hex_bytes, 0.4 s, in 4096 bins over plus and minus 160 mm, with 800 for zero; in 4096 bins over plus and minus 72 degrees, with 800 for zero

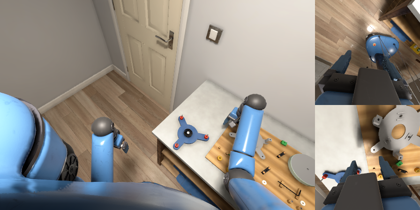R 399 730 350, 0 100 1, 75 1 -67, 66. L -201 726 240, 0 100 0, 95 0 -31, 94. Base. Camera 836, 0 83 56, 100 0 0

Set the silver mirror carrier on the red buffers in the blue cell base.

9A6C798567FD7F981B4B3800800800800800800000800800800
